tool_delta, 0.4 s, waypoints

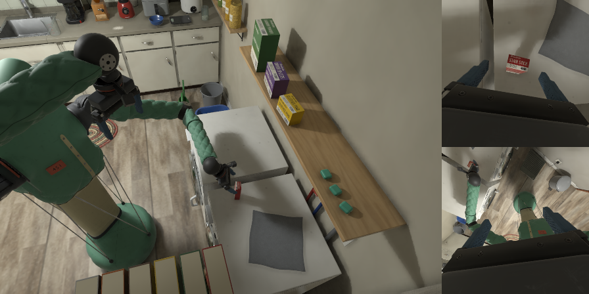R -263 513 486, 0 100 0, -51 0 -86, 110. L 97 1178 669, 57 82 2, 3 0 -100, 107. Camera 1330, 2 79 61, 100 -2 0

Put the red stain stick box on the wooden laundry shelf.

R500500500500500500500 L500503567499500501493
